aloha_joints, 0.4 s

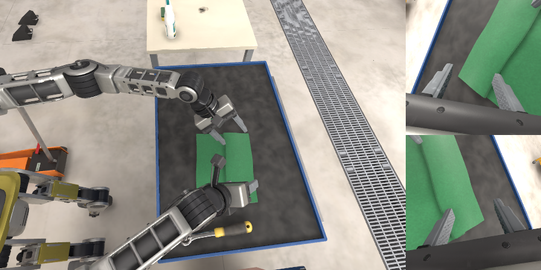R joints 96 5 -102 35 -78 43 -55, 737 -27 71, 63 35 -69, 77 -21 60, 67. L joints 88 14 -72 36 80 -57 116, 742 129 71, 60 -30 -74, -80 -21 -56, 67. Torso joints 397. Camera 592 -163 648, 9 46 -89, 99 -11 4
[1.541, 0.238, -1.261, 0.621, 1.397, -0.995, 2.016, 0.61, 1.679, 0.080, -1.774, 0.617, -1.368, 0.744, -0.955, 0.61, 0.397]

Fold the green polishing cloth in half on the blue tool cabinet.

[1.501, 0.235, -1.181, 0.594, 1.456, -0.993, 2.213, 0.71, 1.642, 0.072, -1.705, 0.558, -1.266, 0.798, -0.774, 0.70, 0.397]
